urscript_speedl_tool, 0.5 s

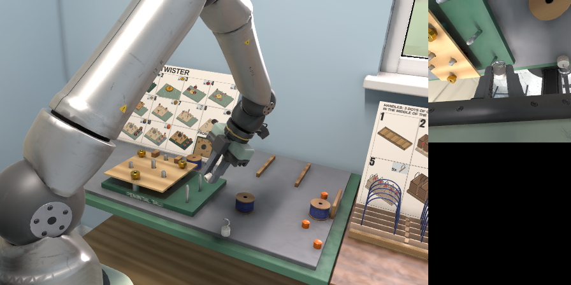R 12 425 835, -44 89 6, 61 35 -71, 19. Base. Camera 539, 2 38 93, 100 -5 0

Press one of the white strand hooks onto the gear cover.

speedl(in_tool([-0.038, -0.159, 0.074, -0.30, 1.19, -0.93]), a=5)
rq_move(255)
set_base([0.000, 0.000, 0.000])
